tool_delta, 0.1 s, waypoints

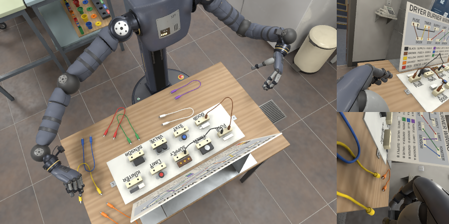R -429 1079 186, 11 64 -76, 98 -20 -2, 10, tips 15 29 124, 15 64 125, 6 44 74, -10 40 66, -21 39 59. L 380 992 689, -76 59 -27, -27 9 96, 96, tips 15 12 123, 21 -106 124, 4 -106 125, -13 -107 122, -28 -104 102. Camera 1131, -4 89 46, 100 4 0

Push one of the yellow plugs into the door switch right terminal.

R514496517500500500499t500500500i499501500m500500499r500500500l500500500 L501501499500499499500
